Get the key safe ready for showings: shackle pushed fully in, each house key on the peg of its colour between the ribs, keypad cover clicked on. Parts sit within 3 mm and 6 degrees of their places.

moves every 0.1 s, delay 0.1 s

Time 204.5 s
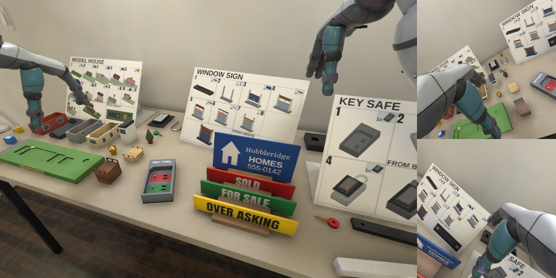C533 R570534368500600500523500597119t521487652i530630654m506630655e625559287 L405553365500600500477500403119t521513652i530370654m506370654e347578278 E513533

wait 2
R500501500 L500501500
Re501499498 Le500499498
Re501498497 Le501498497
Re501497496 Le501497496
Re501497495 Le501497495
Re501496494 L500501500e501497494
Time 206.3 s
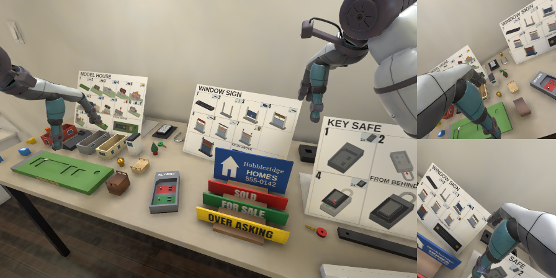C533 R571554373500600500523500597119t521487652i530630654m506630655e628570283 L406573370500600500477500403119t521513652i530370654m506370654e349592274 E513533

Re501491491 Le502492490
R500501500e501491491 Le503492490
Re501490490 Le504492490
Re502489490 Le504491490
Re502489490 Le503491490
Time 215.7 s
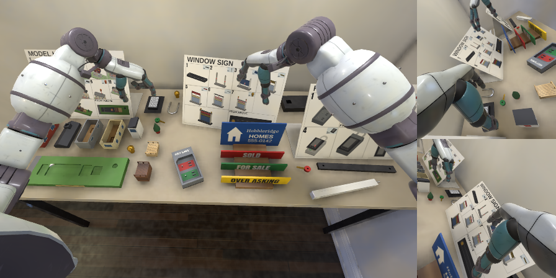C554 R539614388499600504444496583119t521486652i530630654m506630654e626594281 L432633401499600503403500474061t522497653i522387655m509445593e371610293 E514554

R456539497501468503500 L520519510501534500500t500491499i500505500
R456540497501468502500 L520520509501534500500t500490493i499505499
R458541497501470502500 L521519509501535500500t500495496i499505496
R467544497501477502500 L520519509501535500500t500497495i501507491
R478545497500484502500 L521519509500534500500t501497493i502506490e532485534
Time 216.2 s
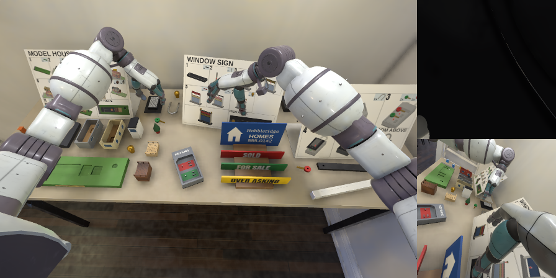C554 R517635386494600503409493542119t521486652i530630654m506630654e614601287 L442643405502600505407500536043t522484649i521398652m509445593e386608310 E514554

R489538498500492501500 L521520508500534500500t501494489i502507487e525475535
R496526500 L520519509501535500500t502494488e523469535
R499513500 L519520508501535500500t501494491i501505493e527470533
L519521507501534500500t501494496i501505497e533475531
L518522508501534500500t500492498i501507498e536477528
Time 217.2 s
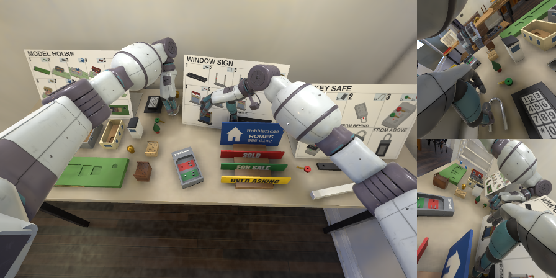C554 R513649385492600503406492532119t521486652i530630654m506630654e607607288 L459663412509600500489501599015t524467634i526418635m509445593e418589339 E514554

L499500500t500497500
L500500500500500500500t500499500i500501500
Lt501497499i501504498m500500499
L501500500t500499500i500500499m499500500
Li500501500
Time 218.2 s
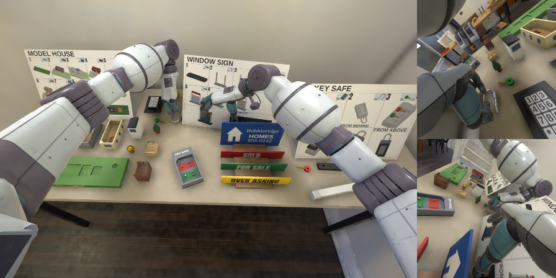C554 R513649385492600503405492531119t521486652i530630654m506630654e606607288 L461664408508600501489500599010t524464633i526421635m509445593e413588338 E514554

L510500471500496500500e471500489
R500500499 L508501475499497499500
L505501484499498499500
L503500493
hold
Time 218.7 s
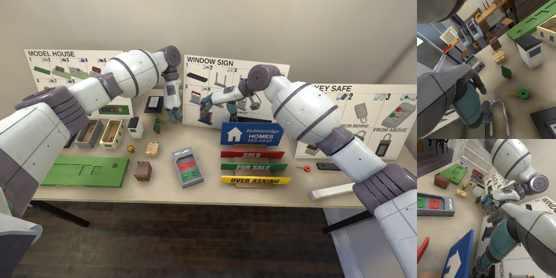C554 R513649385492600503405492531119t521486652i530630654m506630654e607607288 L464664399508600502484499599010t524463633i526421635m509445593e404589334 E514554

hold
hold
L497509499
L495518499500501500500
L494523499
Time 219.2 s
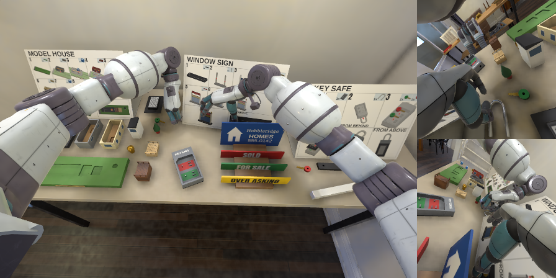C554 R513649386492600503405492531119t521486652i530630654m506630654e607607288 L463666399509600501484500599010t524463633i526421635m509445593e404590334 E514554

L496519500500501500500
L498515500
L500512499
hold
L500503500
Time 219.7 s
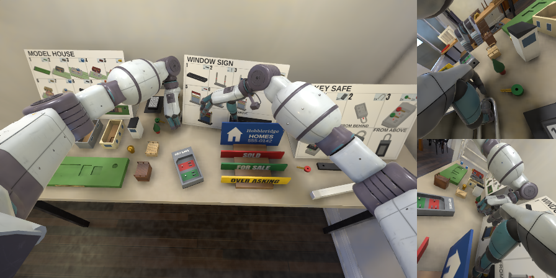C554 R513649386492600503405492531119t521486652i530630654m506630654e607607288 L462674398509600501485500599010t524463633i526421635m509445593e406593333 E514554

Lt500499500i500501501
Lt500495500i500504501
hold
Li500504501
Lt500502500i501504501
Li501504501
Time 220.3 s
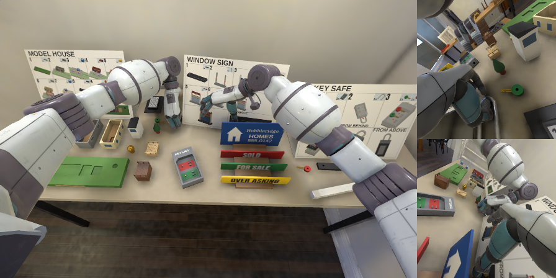C554 R513649385492600503405492531119t521486652i530630654m506630654e607607288 L462674398508600501485500599004t524459633i527425635m509445593e406593333 E514554

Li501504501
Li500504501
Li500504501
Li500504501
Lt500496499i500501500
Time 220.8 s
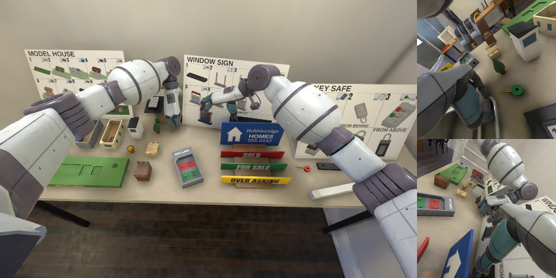C554 R513649386492600503405492531119t521486652i530630654m506630654e607607288 L462674398508600501485500599003t524462633i528432635m509445593e406593333 E514554

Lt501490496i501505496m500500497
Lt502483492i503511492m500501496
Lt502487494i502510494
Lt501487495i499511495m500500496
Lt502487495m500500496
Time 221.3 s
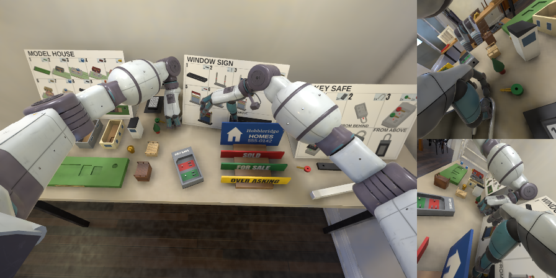C554 R513649385492600503405492531119t521486652i530630654m506630654e607607288 L462674398508600501485500599000t524457632i534435633m509446590e406593333 E514554

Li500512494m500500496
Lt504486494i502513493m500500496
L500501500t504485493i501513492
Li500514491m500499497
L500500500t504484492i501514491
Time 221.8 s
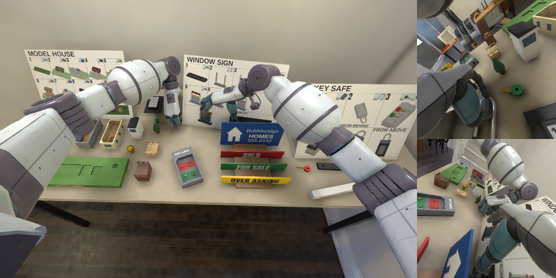C554 R513649385492600503405492531119t521486652i530630654m506630654e607607288 L462674398508600501485500599000t523457633i530434635m509446583e406593333 E514554

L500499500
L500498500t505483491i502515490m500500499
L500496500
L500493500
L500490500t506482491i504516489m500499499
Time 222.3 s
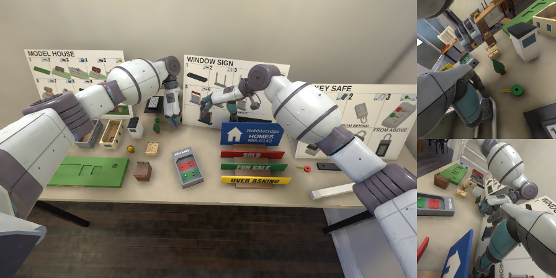C554 R513649385492600503405492531119t521486652i530630654m506630654e607607288 L462673398508600501485500599000t523456632i528434635m509445581e405593333 E514554

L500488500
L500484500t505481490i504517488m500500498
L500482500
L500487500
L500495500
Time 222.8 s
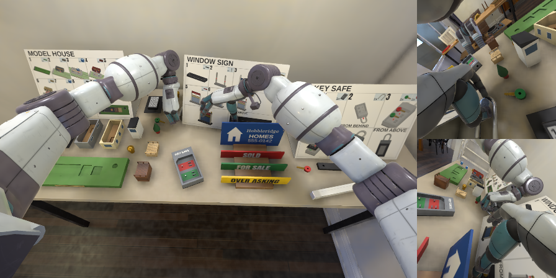C554 R513649385492600503405492531119t521486652i530630654m506630654e607607288 L462666398508600501485500599000t523456633i528434635m509445579e403591333 E514554

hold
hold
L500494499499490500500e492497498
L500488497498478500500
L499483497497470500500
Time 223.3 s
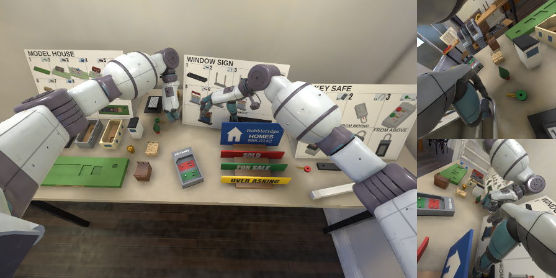C554 R513649385492600503405492531119t521486652i530630654m506630654e607607288 L462665398508600501481501598000t523456633i528434635m509445579e402590332 E514554

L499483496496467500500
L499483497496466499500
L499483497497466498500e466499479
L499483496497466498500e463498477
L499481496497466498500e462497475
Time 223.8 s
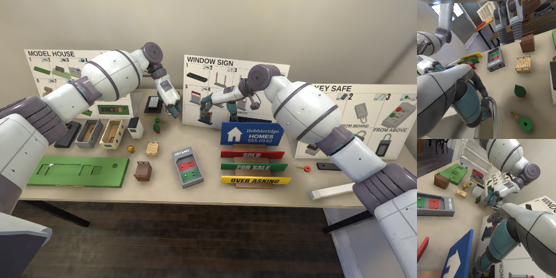C554 R513649385492600503405492531119t521486652i530630654m506630654e607607288 L462657397507600500432505573000t523456633i528434635m509445579e389591325 E514554

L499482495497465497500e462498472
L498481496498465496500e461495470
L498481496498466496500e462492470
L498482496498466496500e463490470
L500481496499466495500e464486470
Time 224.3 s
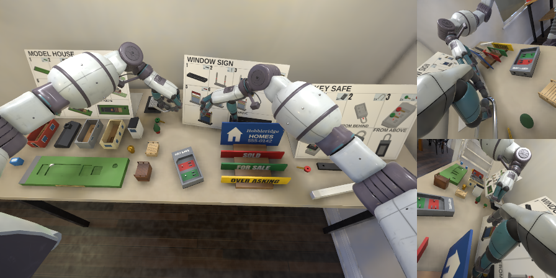C554 R513649385492600503405492531119t521486652i530630654m506630654e607608288 L462646394511599501402511515000t523456633i528434635m509445579e367587309 E514554

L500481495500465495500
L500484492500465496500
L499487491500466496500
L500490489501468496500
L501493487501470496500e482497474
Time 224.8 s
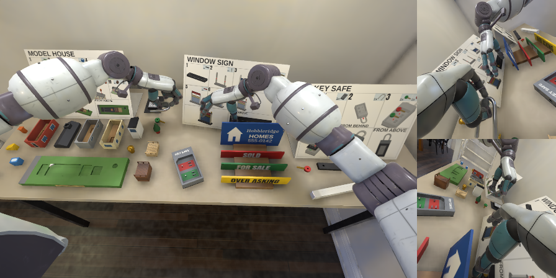C554 R513649385492600503405492531119t521486652i530630654m506630654e607607288 L462639392514599507411516457000t523456633i528434635m509445579e352578297 E514554

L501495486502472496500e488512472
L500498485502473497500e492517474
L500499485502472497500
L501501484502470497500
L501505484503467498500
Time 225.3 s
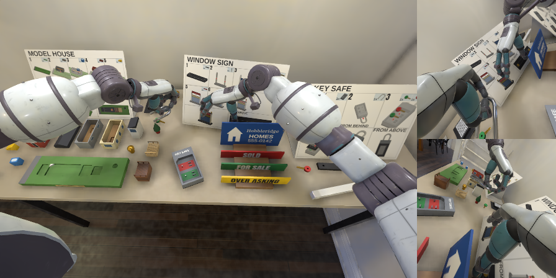C554 R513649386492600503405492531119t521486652i530630654m506630654e607607288 L462637385515598516443521420000t523456633i528434635m509445579e349585285 E514554

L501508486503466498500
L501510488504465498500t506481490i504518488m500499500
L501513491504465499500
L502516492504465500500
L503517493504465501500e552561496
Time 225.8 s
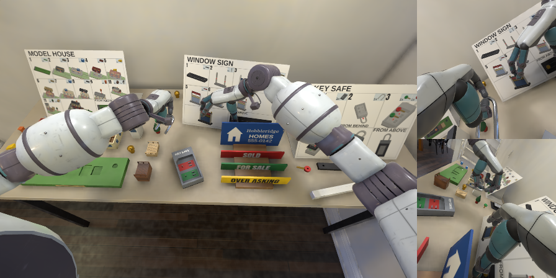C554 R513649385492600503405492531119t521486652i530630654m506630654e607607288 L462642380507596527498527404000t524457633i528434635m509444579e362612277 E514554

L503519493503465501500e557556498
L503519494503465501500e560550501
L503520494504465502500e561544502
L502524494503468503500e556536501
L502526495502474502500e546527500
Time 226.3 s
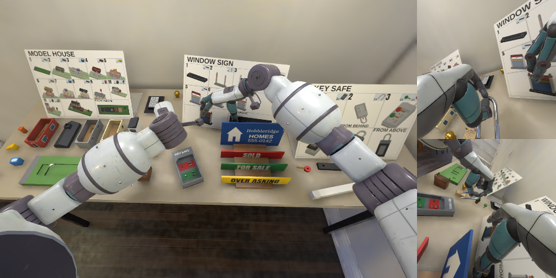C554 R513649385492600503405492531119t521486652i530630654m506630654e607607288 L462652377490594531553532421000t524457633i528434635m509444579e390636276 E514554

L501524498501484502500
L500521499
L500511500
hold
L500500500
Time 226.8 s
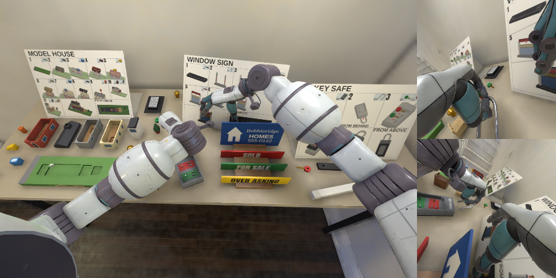C554 R513649385492600503405492531119t521486652i530630654m506630654e607607288 L462661376482594530566534433000t524457633i528434635m509444579e397640275 E514554

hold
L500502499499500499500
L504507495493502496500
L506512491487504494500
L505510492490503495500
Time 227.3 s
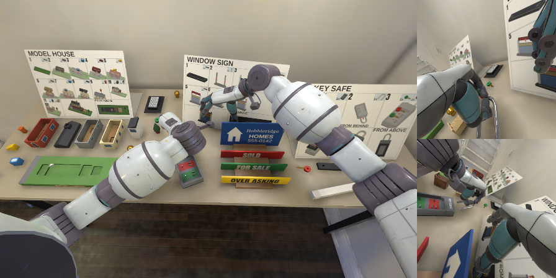C554 R513649385492600503405492531119t521486652i530630654m506630654e607607288 L463663375486596524566528430000t524457633i528434635m509444579e398641274 E514554

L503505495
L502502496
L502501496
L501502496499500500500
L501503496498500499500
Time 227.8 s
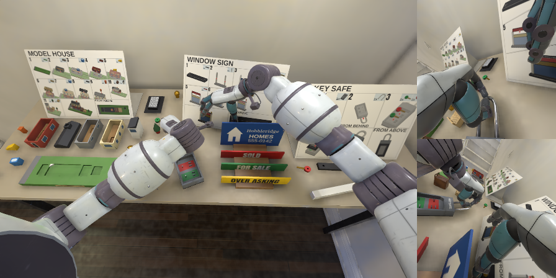C554 R513649385492600503405492531119t521486652i530630654m506630654e607607288 L464666372489598518565521427000t525456633i528434635m509444579e398641273 E514554

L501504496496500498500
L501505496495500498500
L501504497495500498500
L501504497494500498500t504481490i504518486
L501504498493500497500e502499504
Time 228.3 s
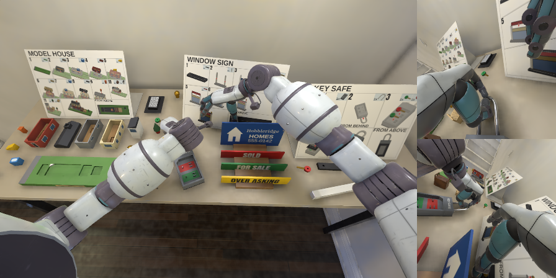C554 R513649385492600503405492531119t521486652i530630654m506630654e607607288 L465668371492599512565515426000t525456633i528434635m509444579e399642273 E514554

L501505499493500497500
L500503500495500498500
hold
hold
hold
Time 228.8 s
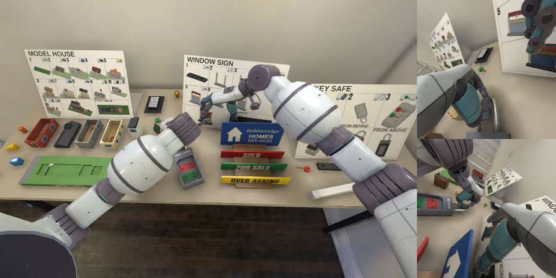C554 R513649385492600503405492531119t521486652i530630654m506630654e607607288 L465670370495600503566505425000t525456633i528434635m509444579e400642274 E514554

L501500498499500500500
L502501496498500499500
L502502495497499499500
L501502495497499499500
L501501496
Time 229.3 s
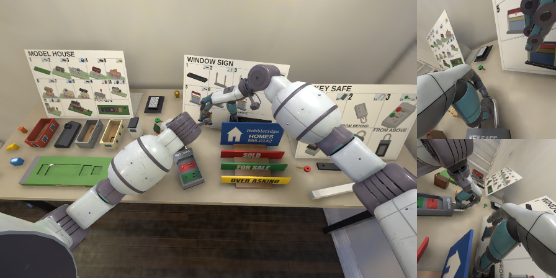C554 R513649386492600503405492531119t521486652i530630654m506630654e607607288 L466670368496600500566502425000t525456633i528434635m509444579e400642273 E514554

L501501497t503486493i503514490
Lt501495498i501505497
Lt500501500i500499500
hold
Lt500501500i500499500
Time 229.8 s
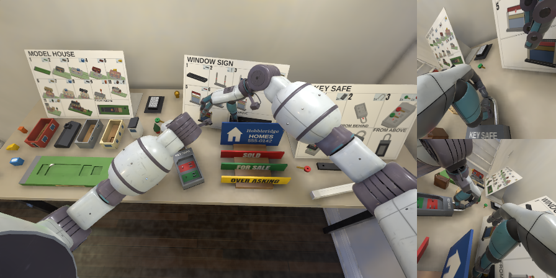C554 R513649386492600503405492531119t521486652i530630654m506630654e607607288 L466671367497600499566502425000t525458633i528433635m509444579e401643273 E514554

Li500499500
Lt501503500i500497500
Lt500506500i499492500m500501504
Lt500506500i499490500m500502508
Lt499503500m500502509
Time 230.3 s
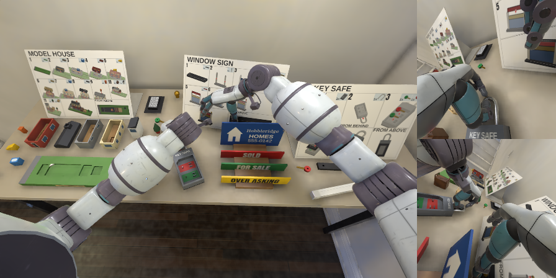C554 R513649386492600503405492531119t521486652i530630654m506630654e607607288 L466671367497600499566502425008t525463633i527425635m509445583e401643273 E514554

Lt499500500i499496500m500500507
Lm500500506
L501500500499500499500t500501500i499498500
L506500501493500495500
L510500503487500491500
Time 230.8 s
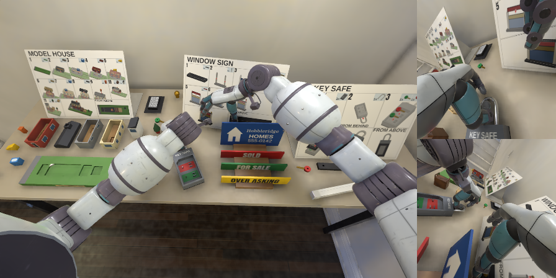C554 R513649386492600503405492531119t521486652i530630654m506630654e607607288 L467671367499600496566497425011t524464633i526420635m509446592e402643274 E514554

L508500503484500491500
L504501500484500493500m500500501
L502500497487500495500
L502499495491500496500
L502499495
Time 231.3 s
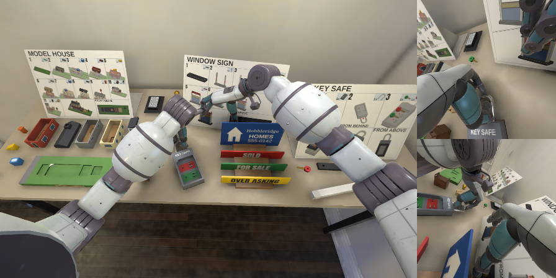C554 R513649385492600503405492531119t521486652i530630654m506630654e607607288 L470671365511595472565472429012t524464633i526419636m509446593e409644278 E514554

L502500494
L503500494
L503500494
L503501494i501504499
L502501495e497500499
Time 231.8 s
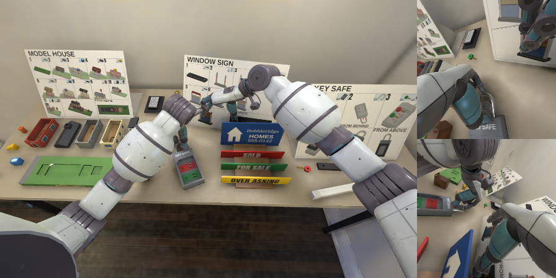C554 R513649385492600503405492531119t521486652i530630654m506630654e607607288 L471670363512595471564471429013t524465633i526417636m509446593e409644277 E514554

hold
Li500504499
hold
Li500504499
hold
L500499501i501505499
L500497503
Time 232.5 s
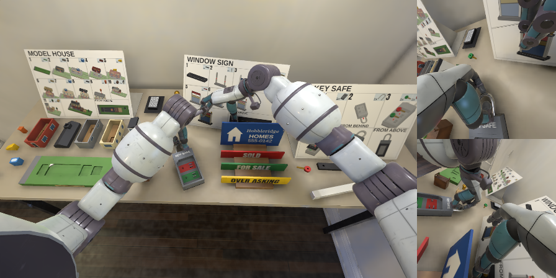C554 R513649385492600503405492531119t521486652i530630654m506630654e607607288 L471670363512595471564471429012t524464633i526418635m509446593e408644277 E514554

L500493505e485488515
L499489505e472477524
L498484503503500501500e474478521
L498482501507500502500i500499500e482485512
L500480499511500504500i499497501e487491505
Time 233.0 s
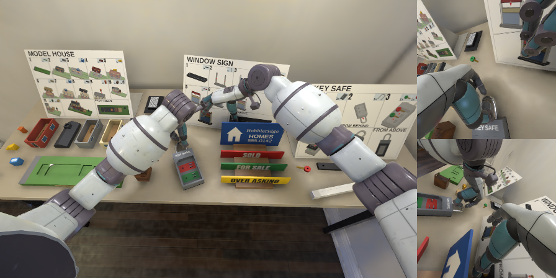C554 R513649386492600503405492531119t521486652i530630654m506630654e607607288 L470666365511596473565472429010t524464633i527423634m509446593e401637284 E514554

L501479499514500505500e490493503
L501486499510500504500
Li500499500
hold
hold
